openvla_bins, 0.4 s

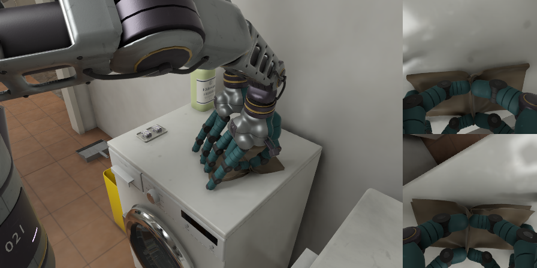R 153 106 964, -2 74 67, -95 20 -24, 0, tips 0 -17 208, 37 143 224, 0 10 210, -37 126 231. L 127 50 1046, 6 89 45, 98 -13 12, 0, tips 0 17 207, 37 -143 223, 0 -11 210, -37 -127 231. Camera 1506, 0 -83 -56

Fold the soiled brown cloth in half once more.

127 127 128 128 128 128 0 128 127 129 128 122 130 128 130 129 128 129 127 128 127 127 128 128 128 0 128 129 129 128 136 132 128 126 129 128 126 127
